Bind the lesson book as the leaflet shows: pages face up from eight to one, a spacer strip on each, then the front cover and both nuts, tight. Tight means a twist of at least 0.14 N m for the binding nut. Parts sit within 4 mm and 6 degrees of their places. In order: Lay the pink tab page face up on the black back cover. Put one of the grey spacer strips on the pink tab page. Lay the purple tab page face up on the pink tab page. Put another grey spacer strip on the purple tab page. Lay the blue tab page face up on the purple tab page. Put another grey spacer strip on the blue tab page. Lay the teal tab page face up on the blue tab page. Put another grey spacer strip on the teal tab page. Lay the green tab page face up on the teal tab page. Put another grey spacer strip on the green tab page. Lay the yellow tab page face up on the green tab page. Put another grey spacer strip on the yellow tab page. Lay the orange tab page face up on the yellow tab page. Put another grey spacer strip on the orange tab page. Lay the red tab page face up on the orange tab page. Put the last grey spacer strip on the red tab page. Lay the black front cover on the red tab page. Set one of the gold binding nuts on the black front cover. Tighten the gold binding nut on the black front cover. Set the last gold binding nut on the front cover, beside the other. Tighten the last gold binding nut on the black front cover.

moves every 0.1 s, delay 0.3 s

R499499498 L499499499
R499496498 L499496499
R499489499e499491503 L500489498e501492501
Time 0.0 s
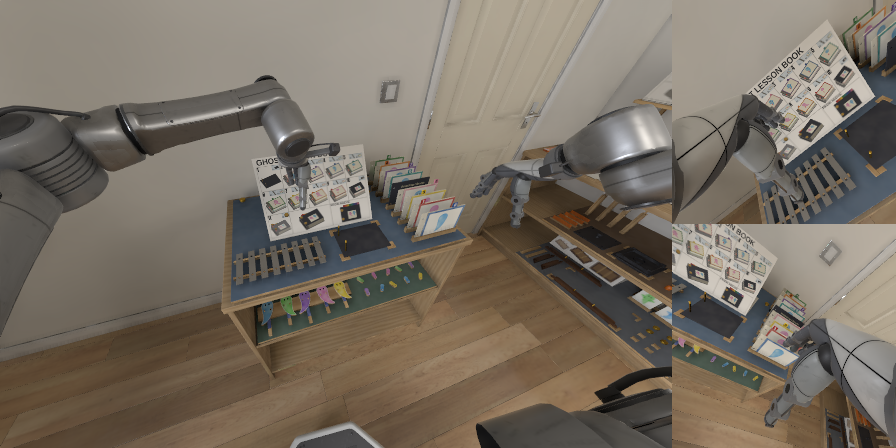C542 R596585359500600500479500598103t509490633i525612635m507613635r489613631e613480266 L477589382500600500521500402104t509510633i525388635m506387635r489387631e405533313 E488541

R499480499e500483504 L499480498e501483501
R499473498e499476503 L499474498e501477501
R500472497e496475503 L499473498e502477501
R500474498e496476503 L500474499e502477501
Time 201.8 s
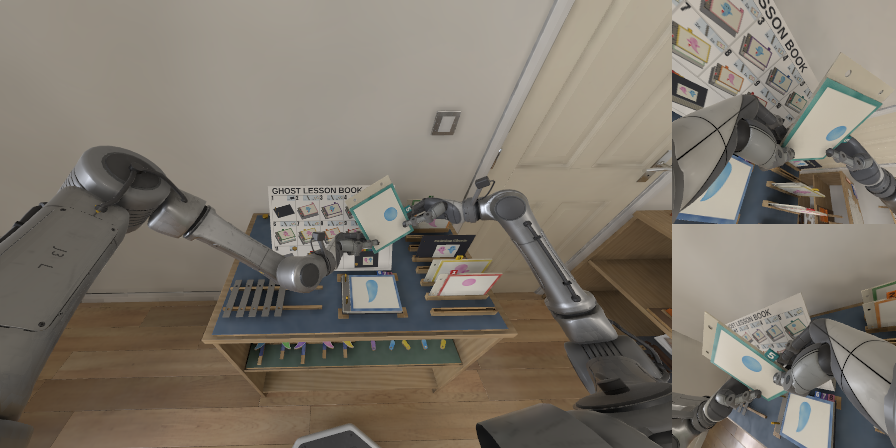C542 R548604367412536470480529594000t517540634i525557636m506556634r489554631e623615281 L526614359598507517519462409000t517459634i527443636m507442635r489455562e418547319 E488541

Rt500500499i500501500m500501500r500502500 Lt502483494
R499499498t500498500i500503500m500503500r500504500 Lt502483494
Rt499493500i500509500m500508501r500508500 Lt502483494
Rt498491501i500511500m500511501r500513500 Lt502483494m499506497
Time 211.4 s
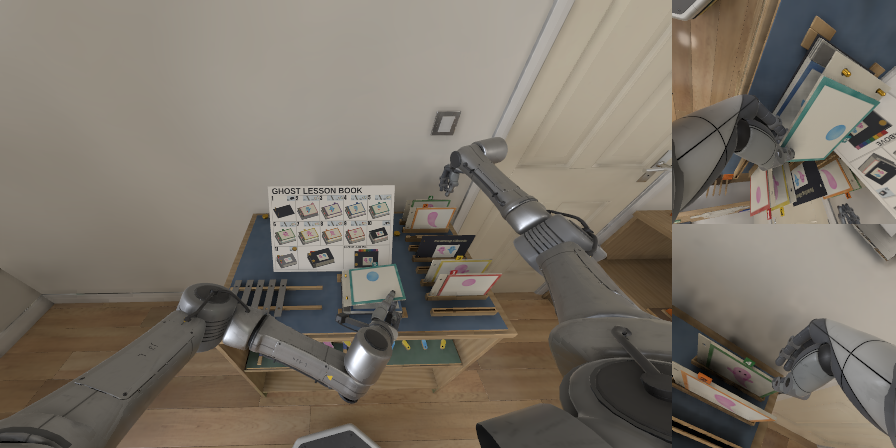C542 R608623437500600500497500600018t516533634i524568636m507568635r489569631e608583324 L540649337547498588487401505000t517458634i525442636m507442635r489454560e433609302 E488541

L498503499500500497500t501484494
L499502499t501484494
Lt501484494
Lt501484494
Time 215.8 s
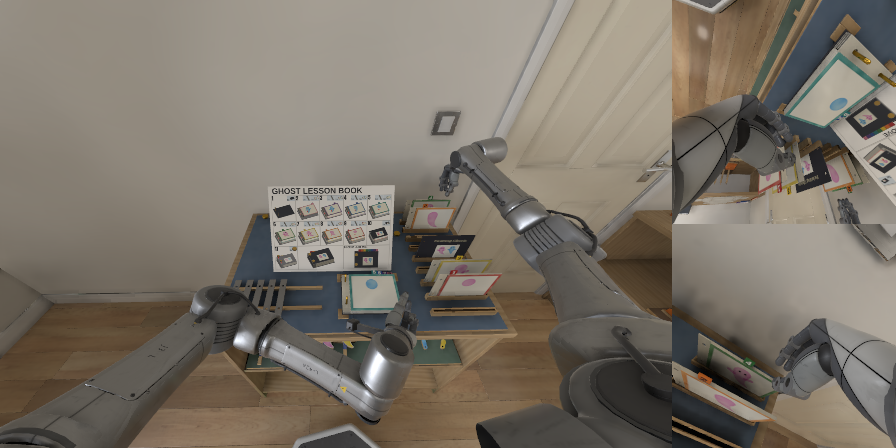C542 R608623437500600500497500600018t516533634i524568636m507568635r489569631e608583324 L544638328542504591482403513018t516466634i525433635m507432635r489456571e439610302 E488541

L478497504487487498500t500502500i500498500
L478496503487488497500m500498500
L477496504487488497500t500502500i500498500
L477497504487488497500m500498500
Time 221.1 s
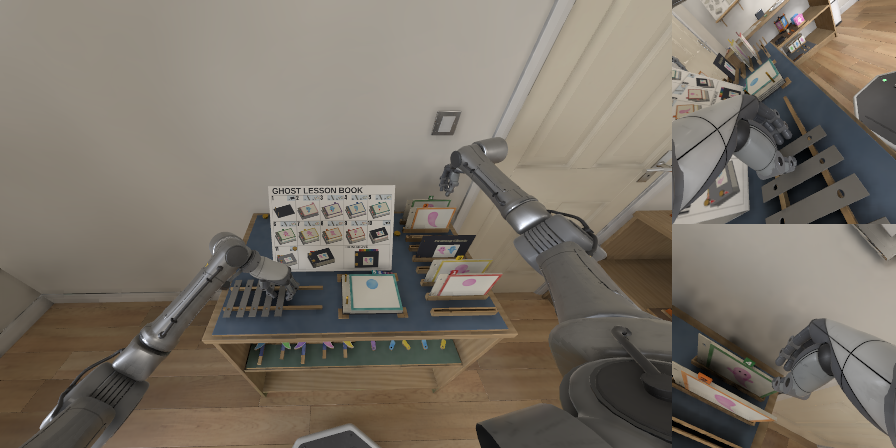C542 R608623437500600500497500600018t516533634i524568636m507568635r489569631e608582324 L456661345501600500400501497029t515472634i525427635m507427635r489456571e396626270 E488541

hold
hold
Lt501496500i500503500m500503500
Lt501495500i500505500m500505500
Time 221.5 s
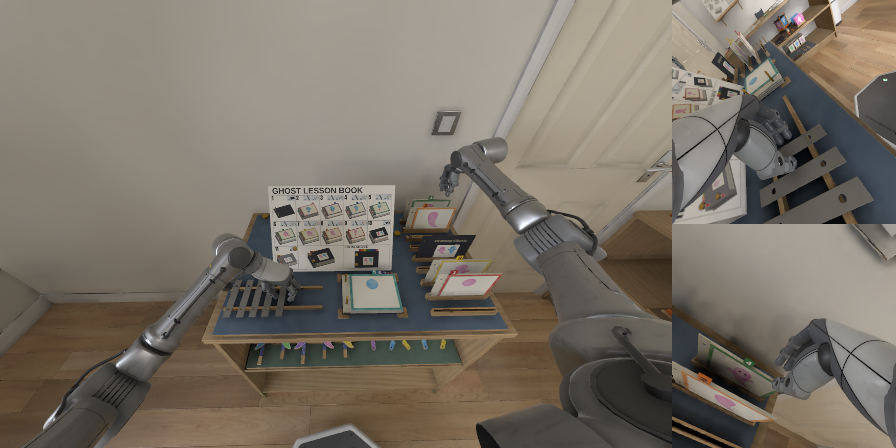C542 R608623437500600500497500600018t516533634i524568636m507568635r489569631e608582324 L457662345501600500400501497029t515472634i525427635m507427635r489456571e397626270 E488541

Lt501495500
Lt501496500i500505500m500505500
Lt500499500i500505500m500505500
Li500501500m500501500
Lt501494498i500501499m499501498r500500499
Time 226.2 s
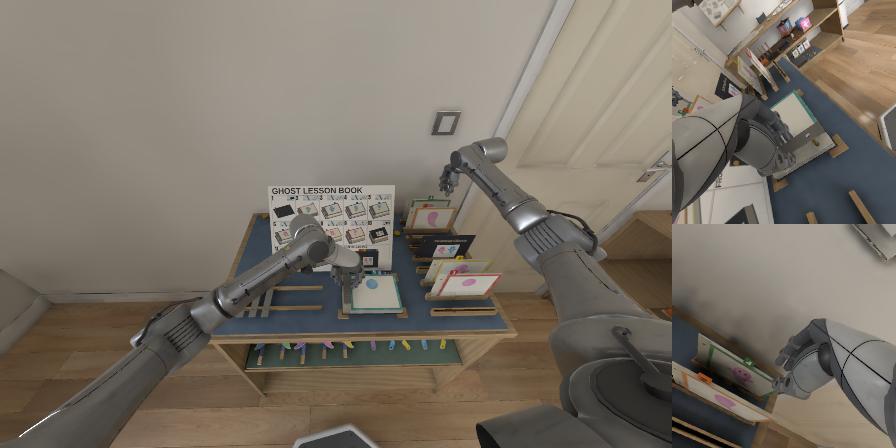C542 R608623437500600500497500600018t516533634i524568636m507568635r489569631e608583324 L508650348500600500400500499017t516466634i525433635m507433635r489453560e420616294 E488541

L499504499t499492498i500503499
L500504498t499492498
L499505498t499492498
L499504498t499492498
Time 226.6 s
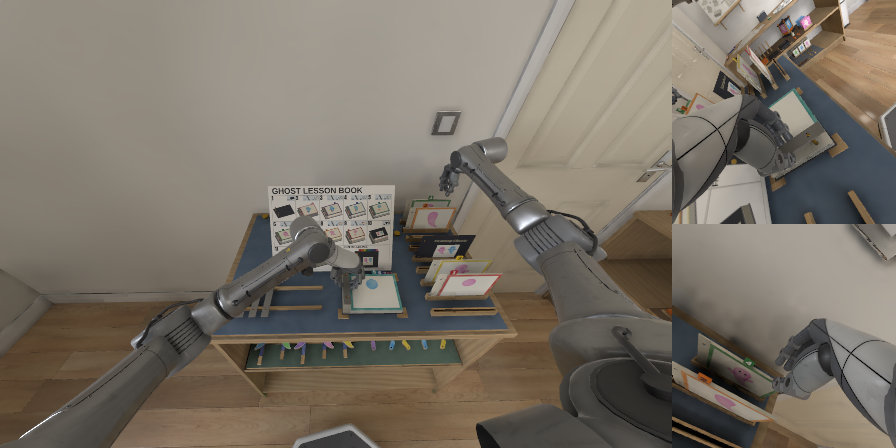C542 R608623437500600500497500600018t516533634i524568636m507568635r489569631e608583324 L508652348500600500400500498017t516466634i525433635m507433635r489453560e420617293 E488541

L499504499t499492498
L499504499t499492498
L499505499t499492498m500505498
L499505499t499492498
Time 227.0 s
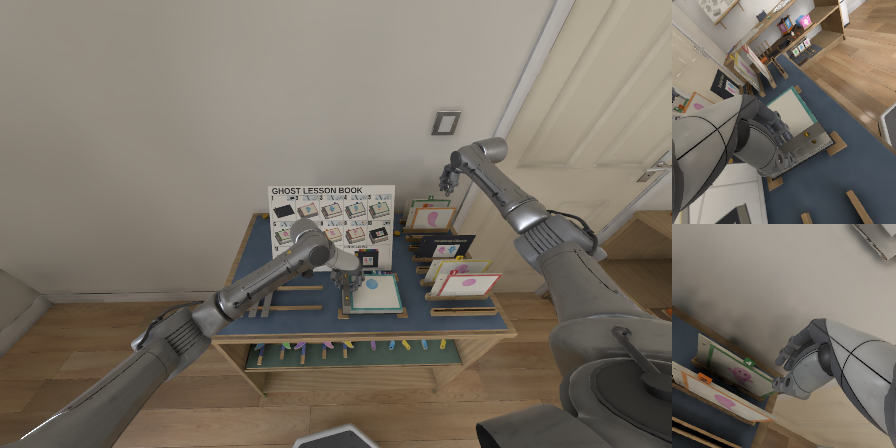C542 R608623437500600500497500600018t516533634i524568636m507568635r489569631e608583324 L507654348500600500400500498017t516466634i526433635m507433635r489453560e420618292 E488541

L499504499t499492498
L499502499t499492498
Lt499492498
Lt499492498
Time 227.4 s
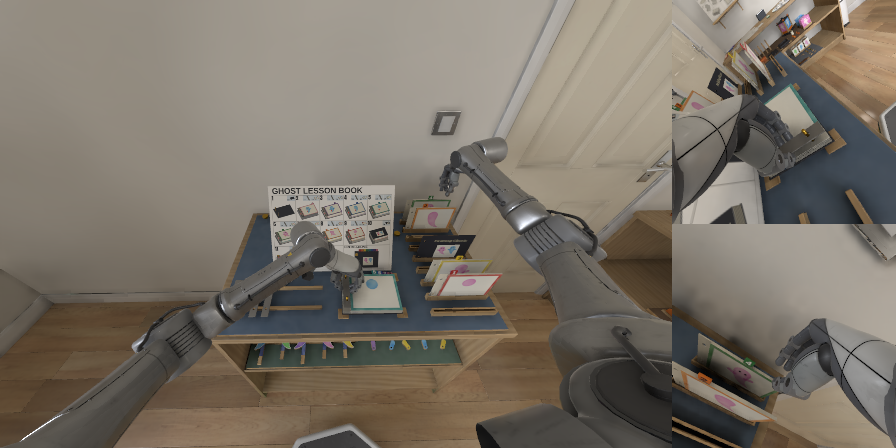C542 R608623437500600500497500600018t516533634i524568636m507568635r489569631e608583324 L507656348500600500400500498017t516466634i526433635m507433635r489453560e420618292 E488541

Lt499492498
Lt499492498
Lt499496499i500502500m500502499
Lt500499500i500501500m500501500
Lt500501500i500499500m500499500
hold
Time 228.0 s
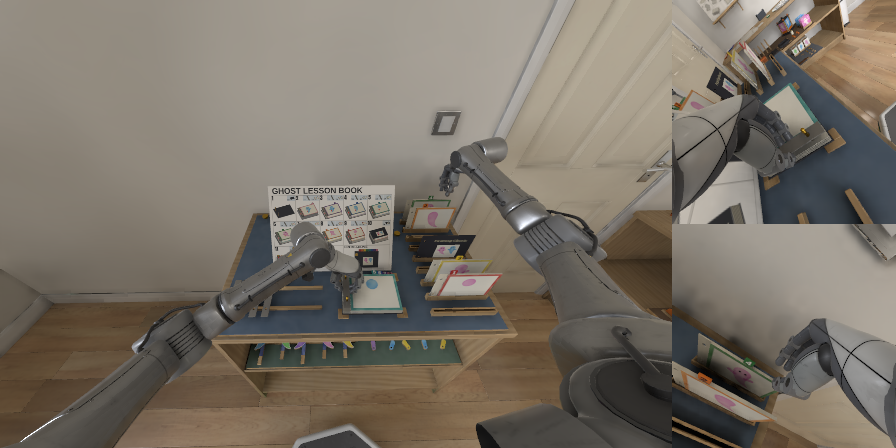C542 R608623437500600500497500600018t516533634i524568636m507568635r489569631e608583324 L507657348500600500400500498017t516466634i526433635m507433635r489453560e420619292 E488541

Lt500501500i500499500m500499500
Lt500501500i500498500m500498500
Lt499504500i500496500m500496500
Lm500495500r500501502
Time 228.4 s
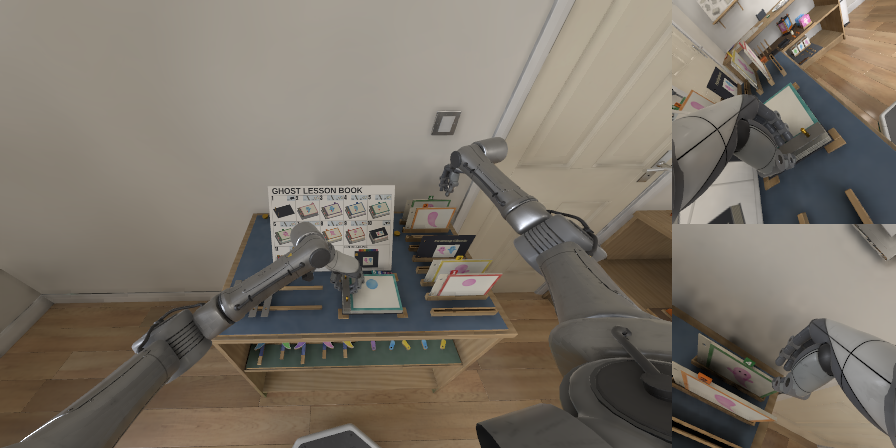C542 R608623437500600500497500600018t516533634i524568636m507568635r489569631e608583324 L507657348500600500400500498020t516468634i526432635m508432635r489453560e420619292 E488541

Lr500502505
Li500499500r500501506
Li500499500m499500500r500501506
Lr500501505
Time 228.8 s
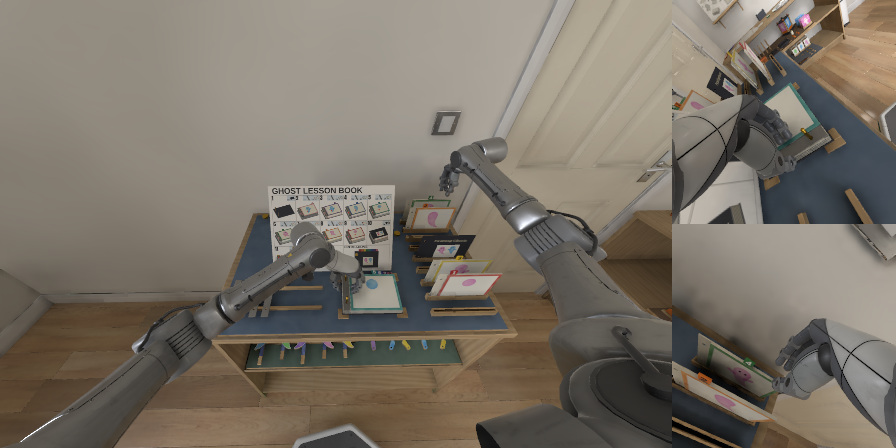C542 R608623437500600500497500600018t516533634i524568636m507568635r489569631e608583324 L507657348500600500400500498027t515471634i526428635m508428635r489453561e420619292 E488541

Lr500502504
Lr500501503
hold
L500496498
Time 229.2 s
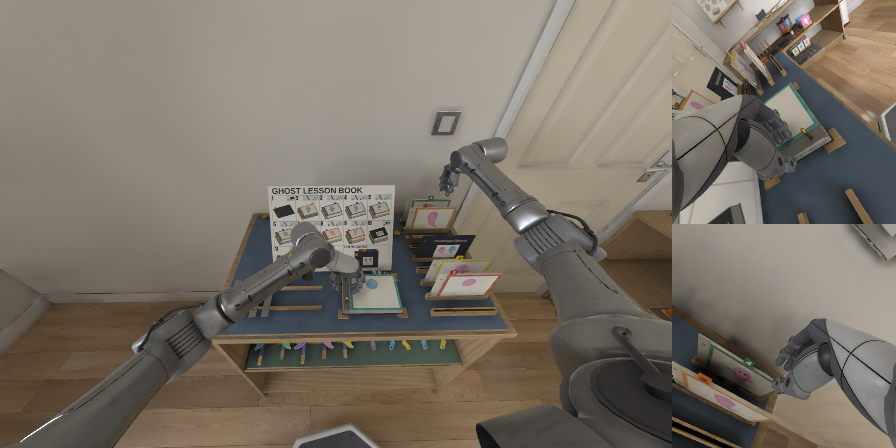C542 R608623437500600500497500600018t516533634i524568636m507568635r489569631e608583324 L507657348500600500400500498029t515472634i526427635m507426635r489456568e420619292 E488541

L500489498
L500480499
L499472499
L499471499
L499476499
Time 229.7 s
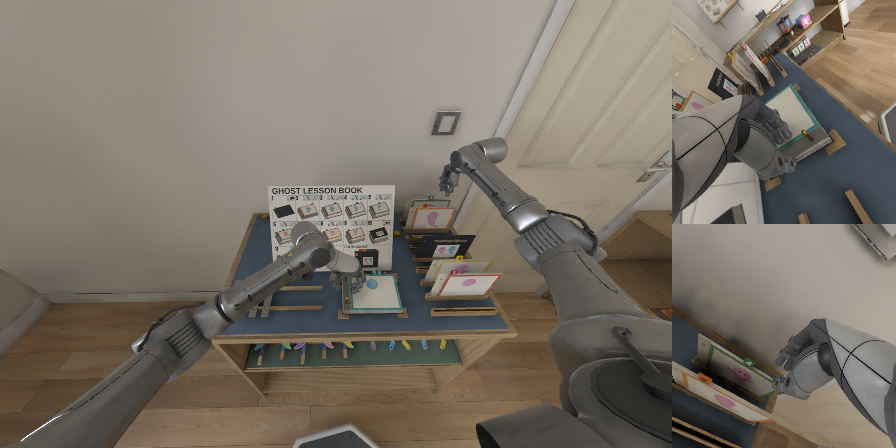C542 R608623437500600500497500600018t516533634i524568636m507568635r489569631e608583324 L508655348500600500400500498029t515472634i526427635m507426635r489457571e420618292 E488541

L500484499
hold
hold
hold
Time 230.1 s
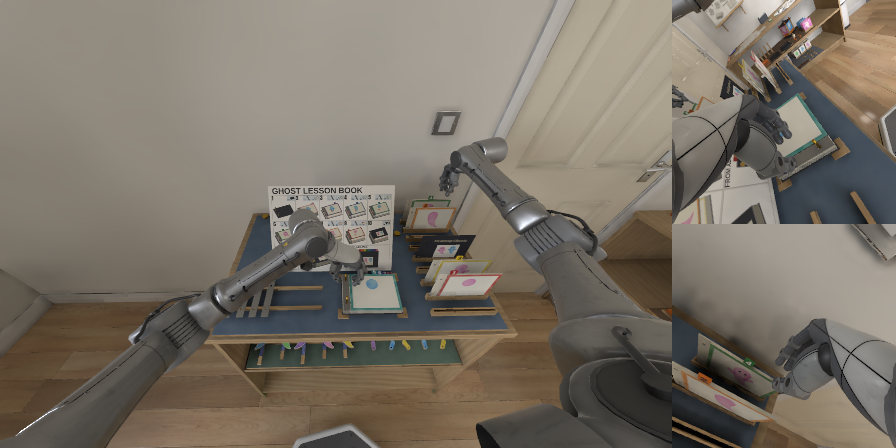C542 R608623437500600500497500600018t516533634i524568636m507568635r489569631e608583324 L507645348500600500400500498029t515472634i526427635m507426635r489457571e419614295 E488541

hold
R499503498
R499509498
R499516498
R499518498 L499499499
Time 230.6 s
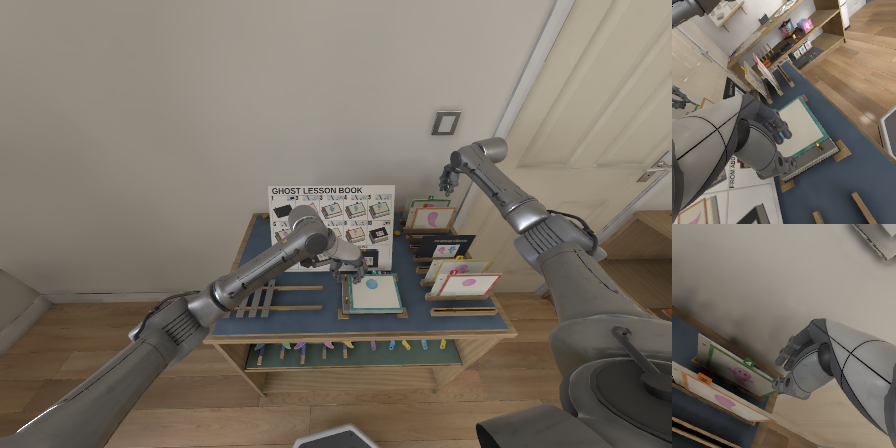C542 R608623437500600500497500600018t516533634i524568636m507568635r489569631e608583324 L508643348500600500400500498029t515472634i526427635m507426635r489457571e419614296 E488541

R500517498
R500515498
R499513498
R499510498
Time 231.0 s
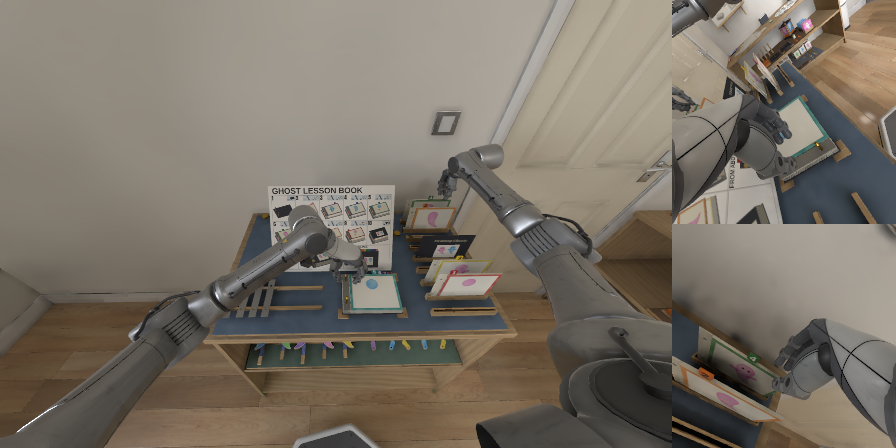C542 R608628437500600500497500600018t516533634i524568636m507568635r489569631e607585324 L508643348500600500400500498029t515472634i526427635m507426635r489457571e419614296 E488541

R500507498
R499504498
hold
R499499498
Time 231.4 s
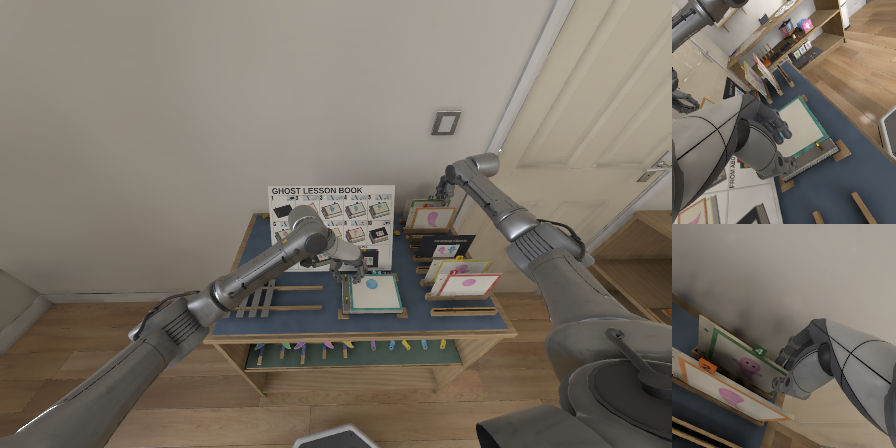C542 R608635437500600500497500600018t516533634i524568636m507568635r489569631e605587324 L508643348500600500400500498029t515472634i526427635m507426635r489457571e419614296 E488541

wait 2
Rt500502500i500498500m500498500r500499500
Rt501506500i500495500m500495500r500495500
Ri500494500m500495500
Rt501505500i500494500m500495500r500495500
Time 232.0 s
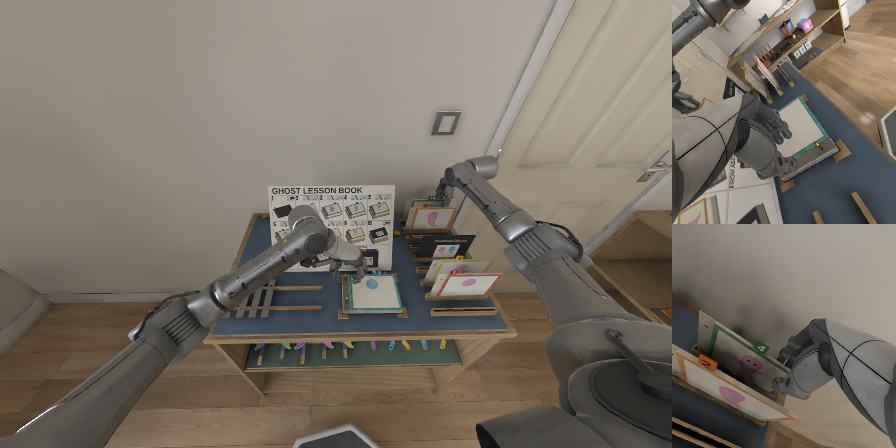C542 R608637437500600500497500600018t516533634i524568636m507568635r489569631e605588324 L508643348500600500400500498029t515472634i526427635m507426635r489457571e419614296 E488541

Rt501505500i500494500m500495500r500495500
Rt501505500i500494500m500495500r500495500
Rt500503500m500495500r500495500
Rt501505498i500496498m500499499r500494500
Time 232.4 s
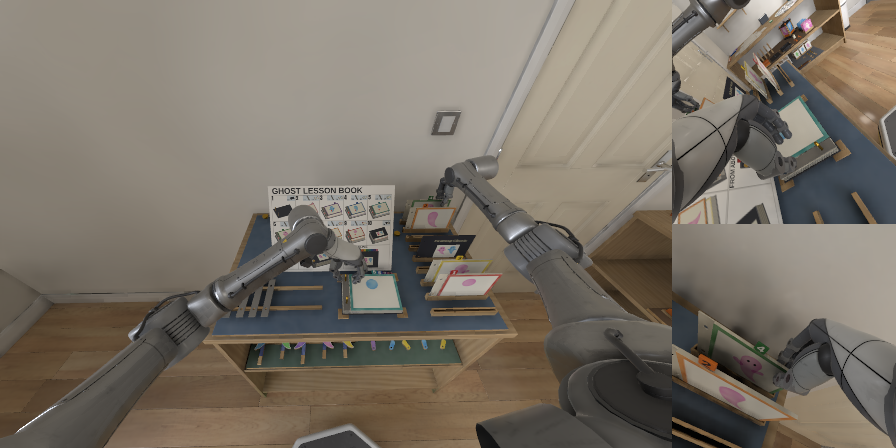C542 R608637437500600500497500600005t517540635i525561636m507562635r489563631e605588324 L508643348500600500400500498029t515472634i526427635m507426635r489457571e419614296 E488541

Rt502516494i498492496m500497498r500494500
Rt503525489i497488494m500495496r500497499
Rt503527488i497486494m499494497r500495498
Rt503526489r500494497
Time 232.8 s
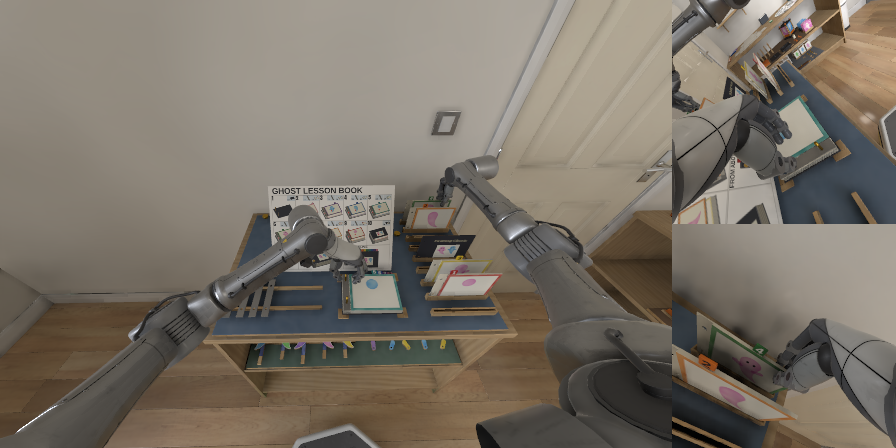C542 R608637437500600500497500600002t517540635i525558636m507558636r489558632e605588324 L508643348500600500400500498029t515472634i526427635m507426635r489457571e419614296 E488541

Rt503525489
Rt503525489
Rt503526489r500495498
Rt503526489 Lt500502500i500498500m500498500
R499496498t502526489 L499499498t499504500i500496500m500497500
R499494498t502526489 L498498498502501501500m500497500
R499492498t502526489 L498497498504501501500t500502500
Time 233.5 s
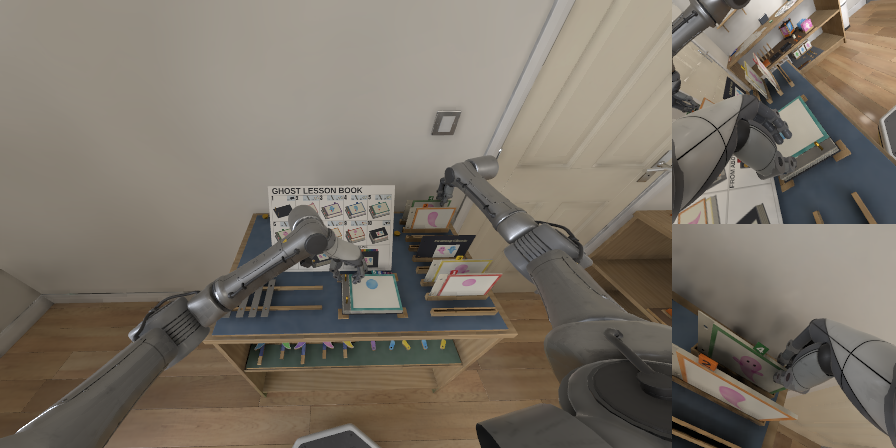C542 R608637437500600500497500600000t517542634i524557635m506558635r489557632e605588323 L508643348500600500400500498029t515472634i526427635m507426635r489457571e419614296 E488541

R499490497t502525489r500494497 L498497498505502502500
R499488497t502525489 L497497497506502502500
R500486498t502526489 L497496497507502503500
R499484499t502526489m500495498r500495498 L496496496508503503500
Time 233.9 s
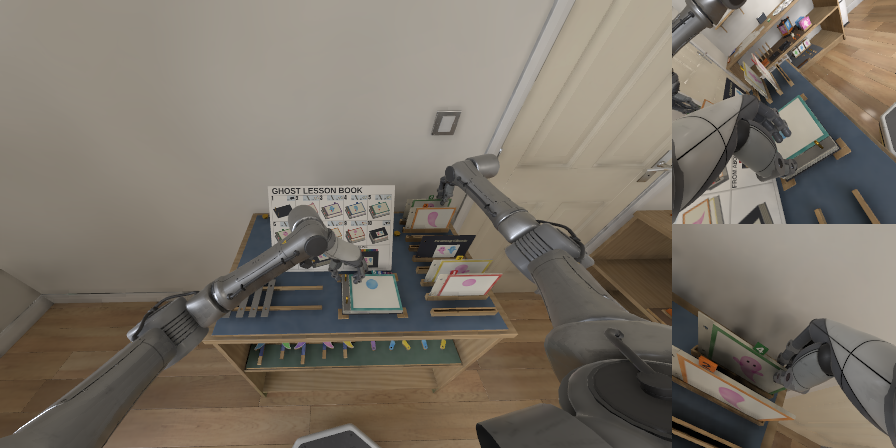C542 R608636436500600500497500600000t517542634i524557635m506558635r489557632e606588323 L507643348499600502400499499036t514476634i526423635m507423635r489457571e418614296 E488541

R499482499t502526489 L496495496510504504500
R498481498500501500500t502525489 L495494495511504505500
R499479498t502525489 L495494495512504505500
R499476498t502525489 L495494495513505506500
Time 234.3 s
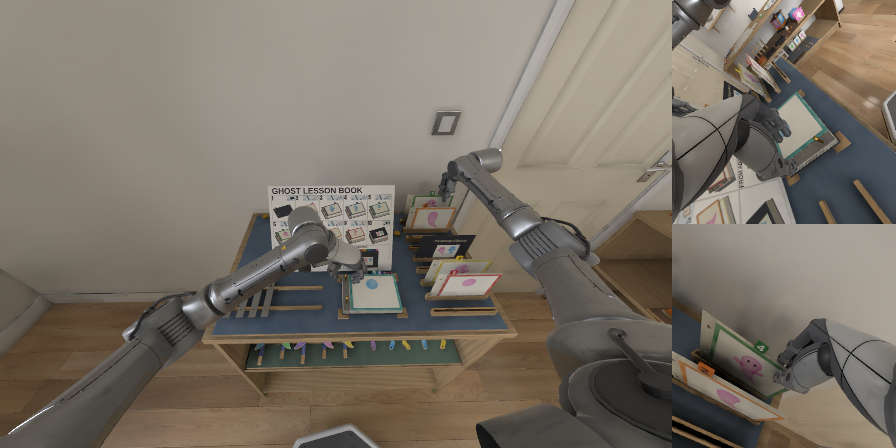C542 R608630436500600500497500600000t517542634i524558636m506558635r489556631e607586323 L506641348495599514400495503037t514476634i526423635m507423636r489457571e417613295 E488541

R499474498t502525490 L495494495514506506500
R499474498t502525490 L495494495515506507500
R499473499t501525490 L494494495515507507500
R499472498t501525489e500484506 L494494495515507508500
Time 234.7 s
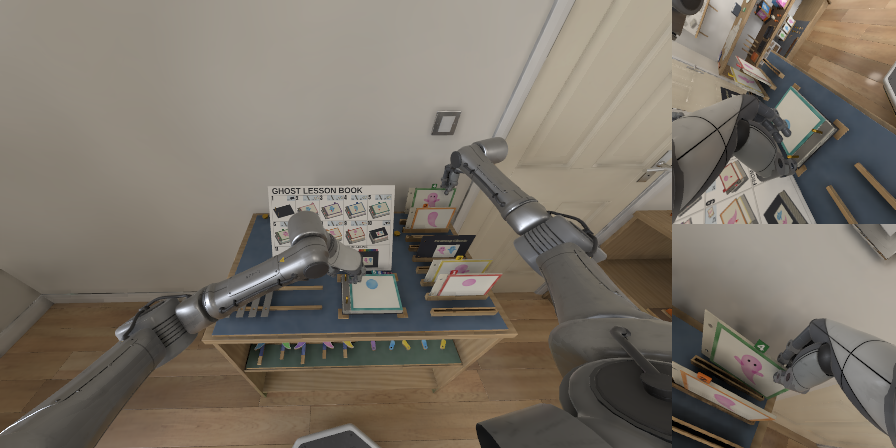C542 R608622436500600500498500600000t517542634i524558636m506558635r489556631e608583324 L504639347489594531401486507037t514476634i526423635m507423636r489457571e414612295 E488541

R499472498t501525489 L494494495515507508500
R499472498t501525489 L495494495514507508500
R499473498t501525489 L495494496514507508500
R498473498t501525489 L495495497514508508500
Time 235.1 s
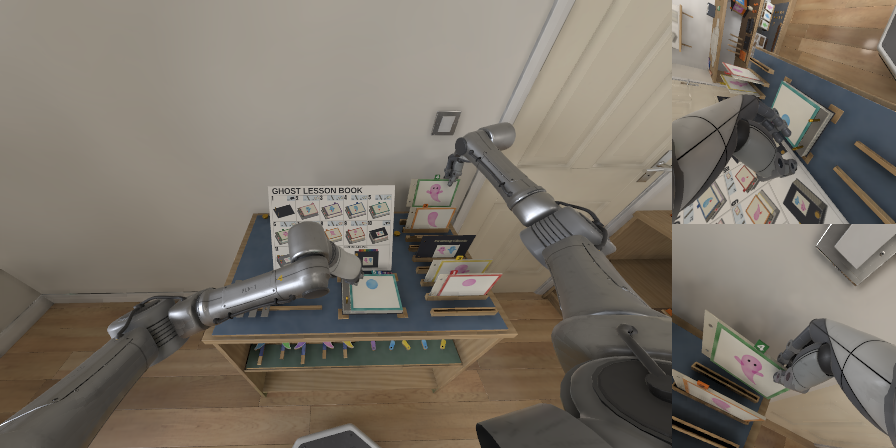C542 R608612436500600500498500600000t517542634i524558636m506558635r489556631e609578325 L501637347484584552404474512037t514476634i526423635m507423636r489457571e411611295 E488541

R498473497t501525489 L495496496514508508500
R498474493499500501500t501525489 L494496496514508509500
R498475488499500502500t501525490 L495495496514508509500
R497481482499500502500t501525490 L495495496513508509500
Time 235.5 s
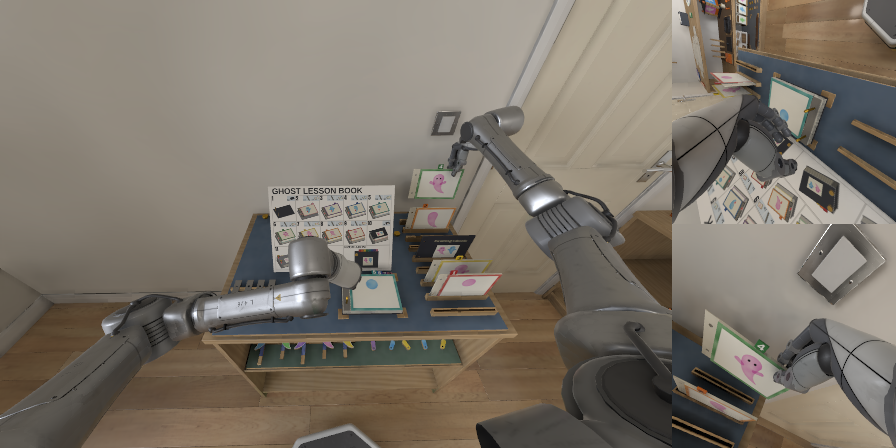C542 R608602436500600500498500600000t517542634i525558636m506558635r489556631e610573326 L500634347481570569410460516037t514476634i526423635m507423636r489457571e408610295 E488541

R495489478499500503500t501525489 L496496496513508509500
R494495475499500504500t501525489 L495497497513508509500
R494497474499500504500t500525489 L495497498513508509500
R494498474498500504500t500525489i497485493 L496496498513508509500
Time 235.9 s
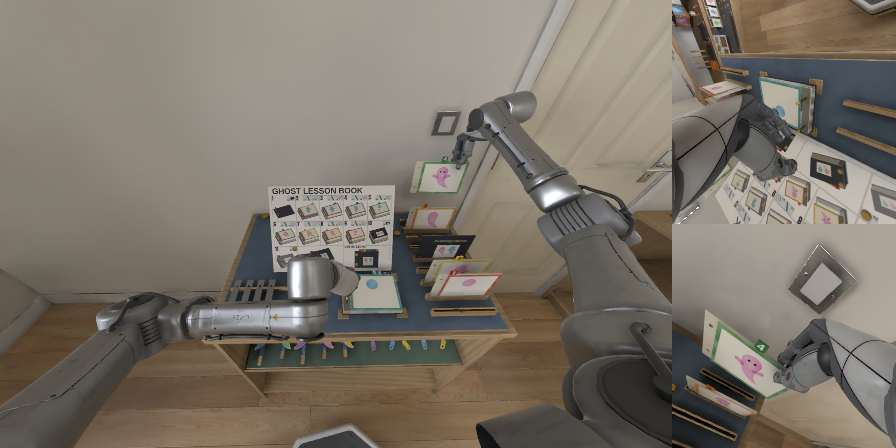C542 R607593431498600499498501600000t517542634i525558636m506558635r489556631e613570324 L498631346482553583418446517037t514476634i526423635m507423636r489457571e406608296 E488541

R494498474498499504500t500525489 L496496497512508510500
R495499474498499504500t500524489i498484493r500496498 L496496498512509510500
R495499474498500504500t500524489 L496496499512509510500
R494499473498500504500t500524490m500496498e514503484 L496496499512509510500
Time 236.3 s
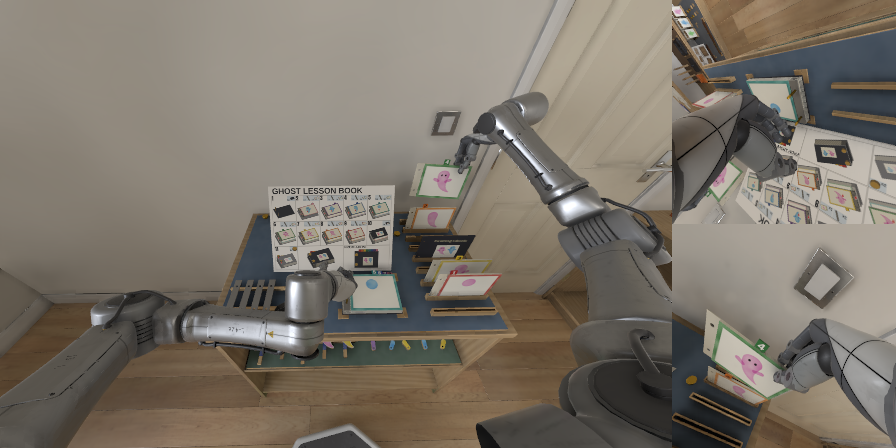C542 R604592422493600497498502600000t517543634i524559636m506558635r489556631e620573317 L497629346487534593427433514037t514476634i526423635m507423636r489457571e404606296 E488541

R494499473498500504500t500524490 L497497499512508510500
R495499474498500504500t500524490 L497497499512508510500
R494499475498500505500t500525490 L497497499512509510500
R492499475498500505500t500525489 L497496500512509511500
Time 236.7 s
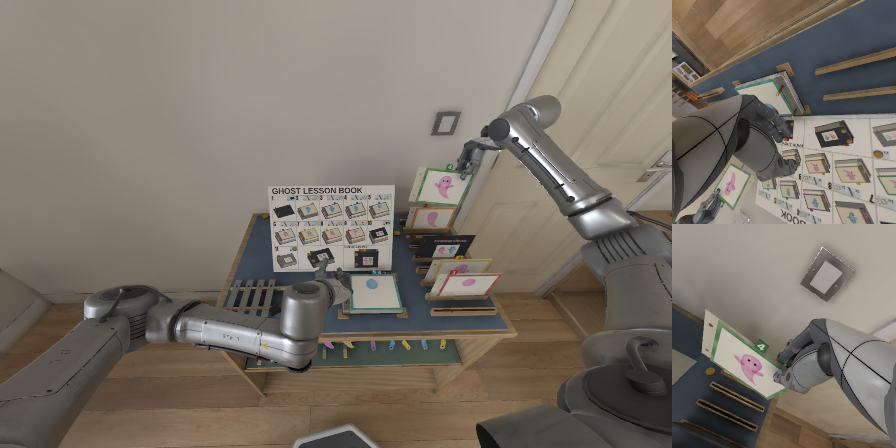C542 R602592411488599496497504600000t517542634i526558636m506558635r489556631e627575310 L496627346495517598440421511037t514476634i526423635m507423636r489457571e401602297 E488541

R491499475498500505500t500525489 L497497500512509511500
R491499475498500506500t500525489 L497497500511509511500
R490500476497500507500t500525489 L498497501511509510500
R488501477497500508500t500524489 L498496501511508511500
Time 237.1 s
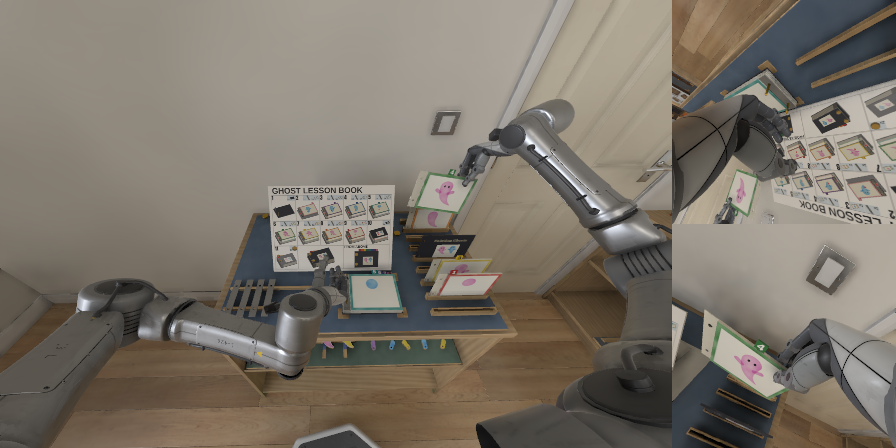C542 R600592401483598494497506600000t517542634i526558636m506558635r489556631e632577303 L495625347506500600453412503037t514476634i526423635m507423636r489457571e399599299 E488541

R486502479497500508500t500524489 L498497501511508511500
R485503481497500508500t500524489 L498496501511509511500
R485502484496500509500t500525489 L499497501511509511500
R485502487497500509500t500525490 L499497502511509511500
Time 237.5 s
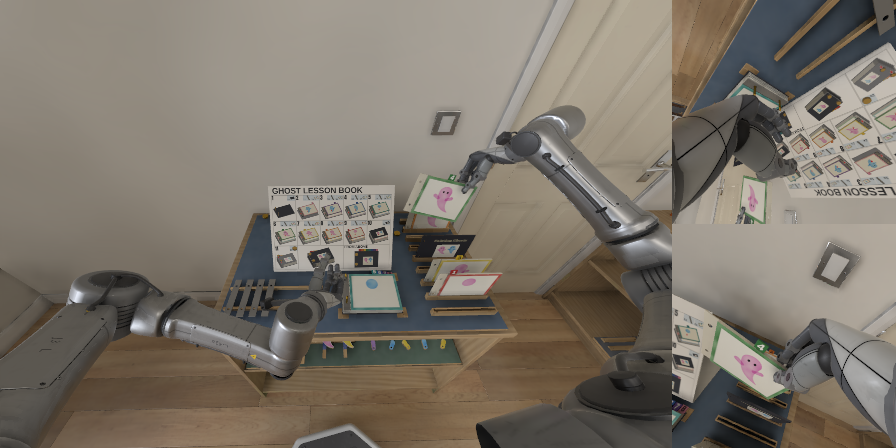C542 R595592392473596491497508600000t517542634i526558636m506558635r489556631e636579296 L495623347520487597468406493037t514476634i526423635m507423636r489457571e397595300 E488541

R485503489497500509500t499524490 L499497502511509511500
R484503490497500508500t499524490 L500496502511509512500
R484503491497500508500t499525489 L500496502511508512500
R485503492497500509500t499525489 L500496502510508511500
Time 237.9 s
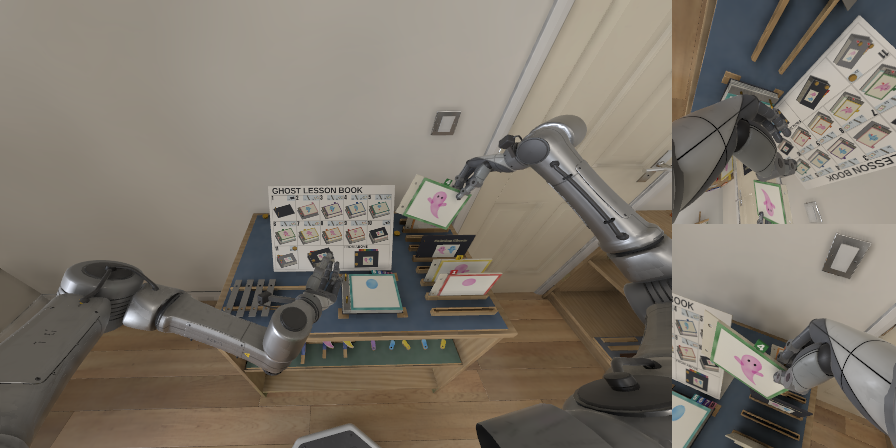C542 R589594386462592487496512599000t517542634i526558636m506558635r489556631e637583293 L496622348535476591481403482037t514476634i526423635m507423636r489457571e396590301 E488541

R485503492497500509500t499525489 L500496502510509511500
R485503492497500509500t499525489 L500496503510509512500
R484503492497500508500t499525489 L500496503510509512500
R485503493497500508500t499525489 L501496503510509512500
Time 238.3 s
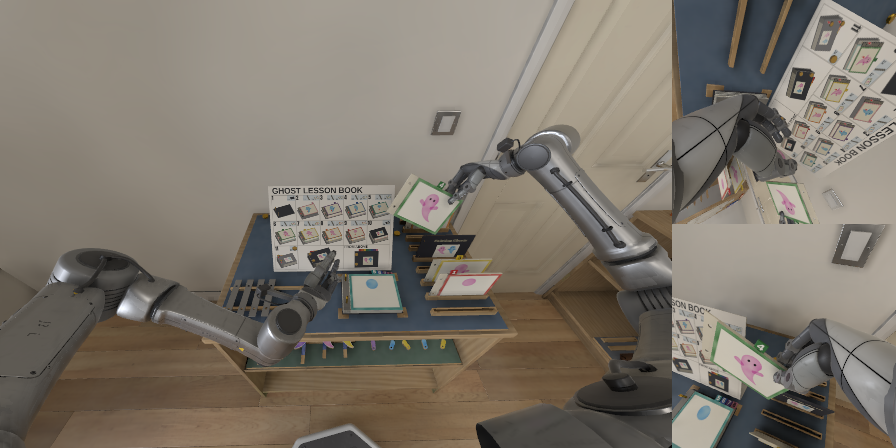C542 R582595383451586484494516599000t517542634i526558636m506558635r489556631e636587291 L497620349550470582494405469037t514476634i526423635m507423636r489457571e395584303 E488541

R485503493497500509500t499525489 L501496503510509512500e502481507
R485503492498500509500t499524489 L501496503510509512500
R485503492497500509500t499524489 L501496503510508512500
R485503492497500508500t499524489 L502495504511509512500
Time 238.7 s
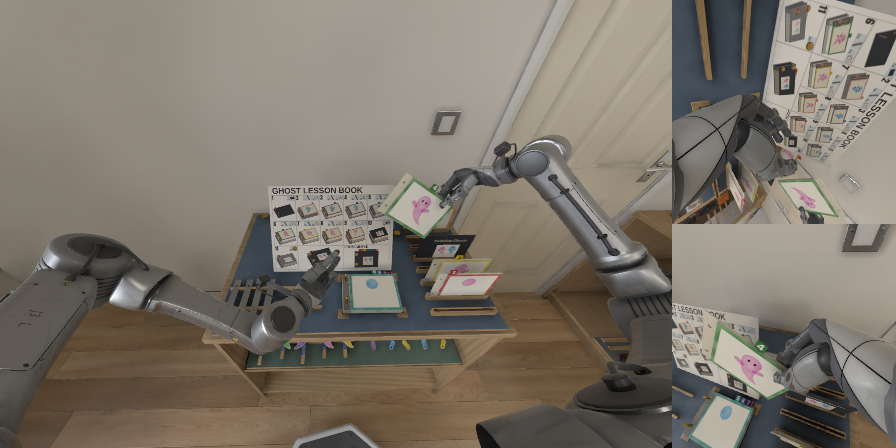C542 R576597381443580480493519598000t517542634i526558636m506558635r489556631e634591291 L498619350563469571504410457037t514476634i526423635m507423636r489457571e394578305 E488541

R484503492497500508500t499524490 L503495504510509512500
R484504491498500509500t499524490i496484493 L502496504510509512500
R485504491498500509500t499524490 L502495503510509512500
R485504491497500509500t499524490m500497499 L503495503510509512500e506478506
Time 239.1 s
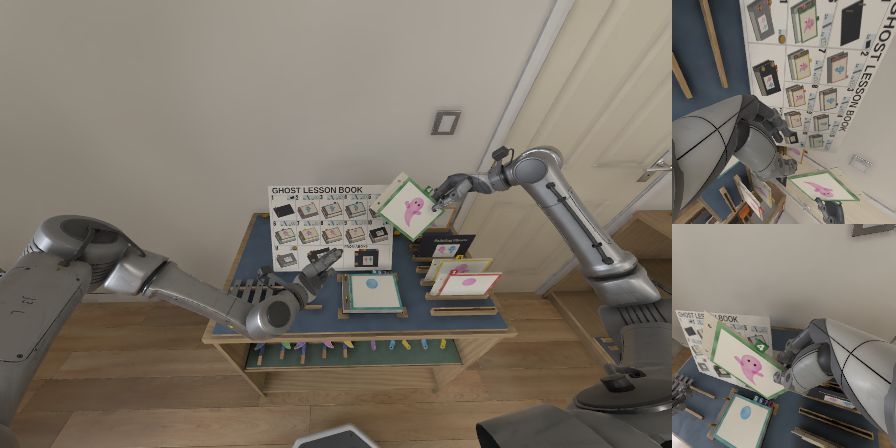C542 R570598378434571477490522597000t517542634i526558636m506557635r489556631e633596289 L500617351576471558513419443037t514476634i526423635m507423636r489457571e395570308 E488541

R485503492497500508500t499525490 L503495504510508512500
R485503492497500508500t499525490 L504495504510509512500
R484504492497500508500t499524490 L503495504509509513500
R484503492497501509500t499524490 L503494504509509513500
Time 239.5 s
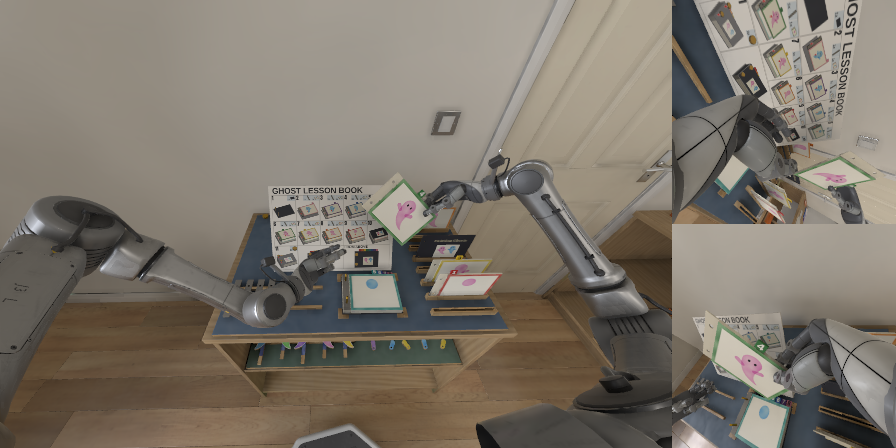C542 R564600375425562475488524596000t517542634i525558636m506557635r489556631e630602287 L502617352587478544518430431037t514476634i526423635m507423636r489457571e396562310 E488541

R484504491497500509500t499524490 L503494504509509512500
R485503492498500508500t499524490 L504495503509508511500
R487503493498500507500t499524490 L504496503508507510500
R488502493498500506500t499524490 L504496503507507509500e504491502
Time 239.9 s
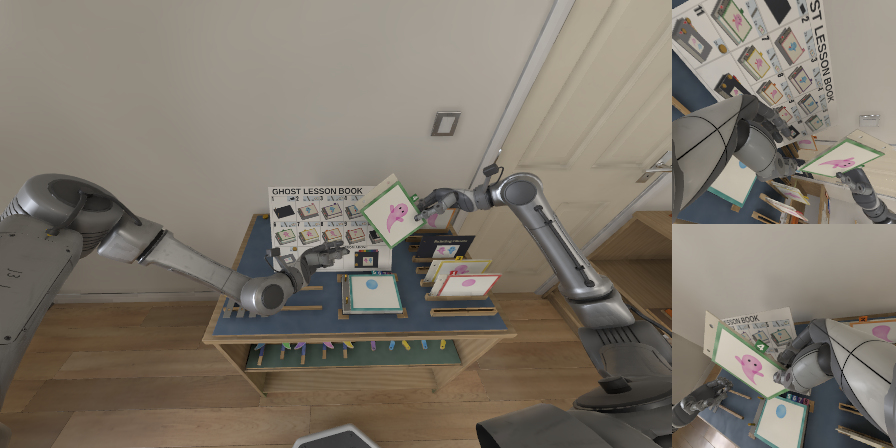C542 R556602371418550473485527595000t517542634i525558636m506558635r489556631e628608285 L504616354595491529520446419037t514476634i526423635m507423636r489457571e399554312 E488541

R489502494498500506500t498524490e493512499 L506496503506506508500e500498500
R490501495499500505500t498524490 L510497502505504506500
R492503495499500504500t498524490 L514500501503503504500
R495499497t498524490 L515497502
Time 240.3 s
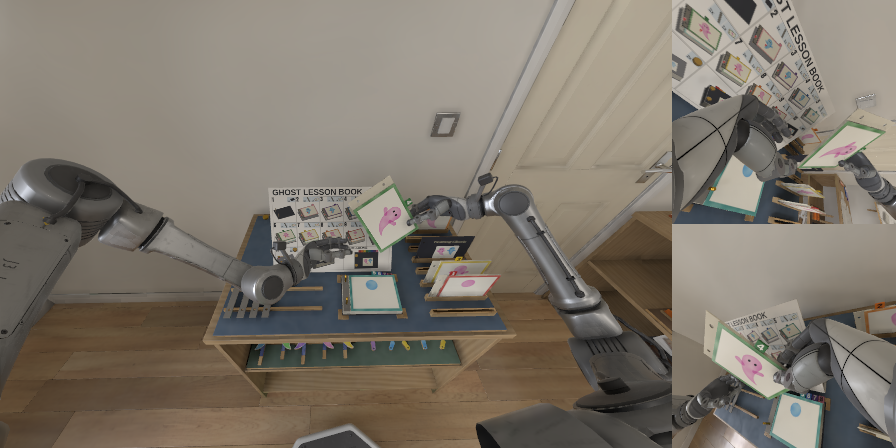C542 R551605369414541471482528594000t517542634i525558636m506558635r489556631e625615282 L506617355598502518518457411037t514476634i526423635m507423636r489457571e401550313 E488541

R497501497499500502500t498524490 L511500500
Rt498524490 L505499499
R498499498t498524490
Rt498524490
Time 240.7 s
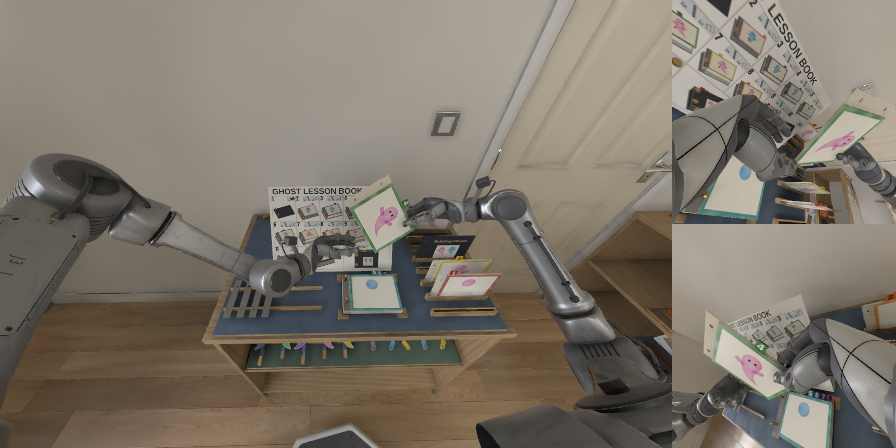C542 R548604368412537471481529594000t517542634i525558636m506558635r489556631e623616281 L512615356599506515516462409037t514476634i526423635m507423636r489457571e404548314 E488541

Rt498524490
Rt498524490
Rt498524490
Rt498524490
R500499499t498524490
Rt498524490
Rt498524490
